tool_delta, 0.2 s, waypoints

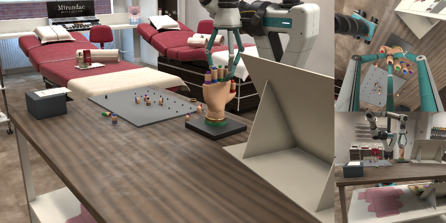R 174 259 1061, 0 100 1, -82 1 -57, 25, tips 0 -21 198, 17 9 198, -15 8 199. Base. Camera 1285, -1 33 94, 100 2 0

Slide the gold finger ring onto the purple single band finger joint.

R501499499500500500510t500496501i504503501m494504501 B500500500
